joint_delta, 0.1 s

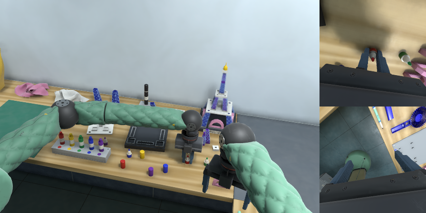R joints -3 115 19 125 -61 87 -141, 536 -442 1049, 0 0 -100, 0 -100 0, 110. L joints 91 5 -91 71 -89 88 -98, 853 -196 815, 0 -1 -100, 27 -96 0, 20. Torso joints 479. Base. Camera -110 -560 1767, 74 39 -55, 48 -87 3

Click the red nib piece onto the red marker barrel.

L501500501501501501501480 B500500500
